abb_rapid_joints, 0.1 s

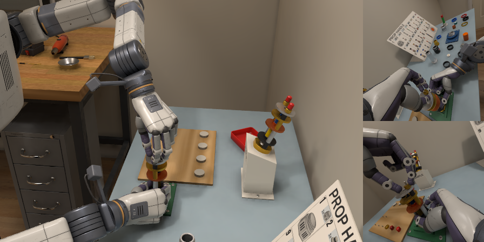R joints 21 50 -40 106 94 -16 27, 539 -107 864, 5 93 -36, 99 -1 12, 7, tips 22 31 124, 17 63 125, 6 43 72, -10 40 64, -21 39 58. L joints 107 11 -105 94 79 -48 46, 536 -118 966, 1 -1 -100, -70 71 -2, 16, tips 15 -31 124, 23 -62 126, 6 -62 125, -10 -41 64, -22 -40 58. Torso joints 629. Base. Camera 677 -841 1475, -9 86 -50, 99 11 1
T_ROB_R: MoveAbsJ [21.2,49.9,-40.2,106.3,94.3,-16.4,27.2], vmax, fine, tool0;
T_ROB_R: g_MoveTo 7.3;
T_ROB_R: Set_thumb [22.2,30.9,123.7];
T_ROB_R: Set_index [16.9,63.1,125.0];
T_ROB_R: Set_middle [5.8,43.4,72.1];
T_ROB_R: Set_ring [-10.1,40.0,64.5];
T_ROB_R: Set_little [-21.1,38.9,58.2];
T_ROB_L: MoveAbsJ [106.6,11.5,-105.0,94.1,78.9,-47.9,46.2], vmax, fine, tool0;
T_ROB_L: g_MoveTo 15.7;
T_ROB_L: Set_thumb [15.3,-31.4,124.0];
T_ROB_L: Set_index [23.5,-62.3,125.6];
T_ROB_L: Set_middle [5.8,-62.0,125.2];
T_ROB_L: Set_ring [-9.8,-41.2,64.2];
T_ROB_L: Set_little [-21.8,-39.6,58.1];
Set_torso [628.8];
Set_base [0.0,0.0,0.0];

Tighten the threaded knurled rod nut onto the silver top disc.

T_ROB_R: MoveAbsJ [21.0,49.5,-40.8,105.2,94.2,-16.9,26.6], vmax, fine, tool0;
T_ROB_R: g_MoveTo 8.3;
T_ROB_R: Set_thumb [14.8,29.6,123.9];
T_ROB_R: Set_index [15.0,63.4,125.1];
T_ROB_R: Set_middle [6.2,43.4,71.9];
T_ROB_R: Set_ring [-10.3,40.2,64.3];
T_ROB_R: Set_little [-21.0,39.3,57.6];
T_ROB_L: MoveAbsJ [106.6,6.4,-103.7,94.7,68.2,-63.9,76.6], vmax, fine, tool0;
T_ROB_L: g_MoveTo 15.4;
T_ROB_L: Set_thumb [15.3,-31.9,124.8];
T_ROB_L: Set_index [23.4,-62.3,125.6];
T_ROB_L: Set_ring [-9.8,-40.2,65.2];
T_ROB_L: Set_little [-21.6,-39.7,58.3];
Set_base [-0.1,0.0,0.0];
